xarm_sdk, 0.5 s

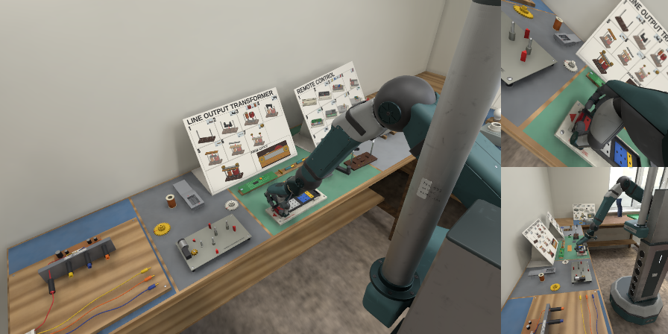R 42 613 25, -4 0 -100, 6 100 0, 18, tips 17 24 107, 17 70 107, 6 43 74. Base. Camera -454 69 785, 47 64 -61, 77 -63 -6
arm.set_servo_cartesian([42.3, 612.8, 24.5, -180.0, -2.5, 176.6])
arm.set_gripper_position(158)
arm.move_thumb(16.8, 23.8, 106.6)
arm.move_index(16.9, 69.8, 107.4)
arm.move_middle(6.3, 43.4, 74.1)
base.move(0.0, 0.0, 0.0)

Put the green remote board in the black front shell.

arm.set_servo_cartesian([42.3, 612.2, 50.1, -180.0, -2.6, 176.7])
arm.set_gripper_position(162)
arm.move_thumb(16.7, 23.9, 106.6)
arm.move_index(16.9, 69.9, 107.3)
arm.move_middle(6.3, 43.5, 74.2)
